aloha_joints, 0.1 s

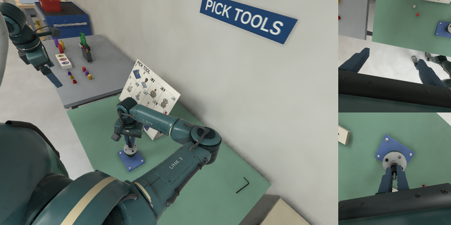R joints 83 26 -97 104 -99 82 -114, 411 -57 129, 0 0 -100, -23 97 0, 11. L joints 117 63 -88 122 99 -98 -155, 404 254 379, 30 2 -95, -54 -82 -19, 110. Torso joints 494. Base. Camera 29 -320 747, 71 20 -68, 37 -92 11
[2.041, 1.096, -1.540, 2.121, 1.720, -1.704, -2.712, 1.00, 1.445, 0.449, -1.689, 1.814, -1.725, 1.429, -1.988, 0.10, 0.494, 0.000, 0.000, 0.000]

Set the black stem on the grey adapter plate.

[2.042, 1.096, -1.540, 2.121, 1.720, -1.704, -2.712, 1.00, 1.419, 0.448, -1.660, 1.809, -1.740, 1.453, -1.464, 0.00, 0.494, 0.000, 0.000, 0.000]
